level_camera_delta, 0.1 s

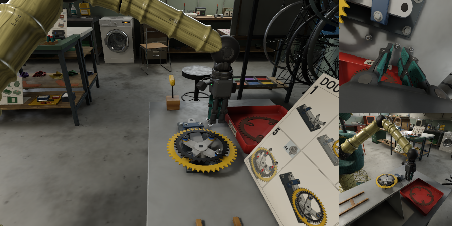R 169 387 677, 0 100 0, -7 0 100, 22. Base. Camera 1312, 0 48 87, 100 0 0

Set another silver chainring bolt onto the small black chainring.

R500504499501500499500 B500500500
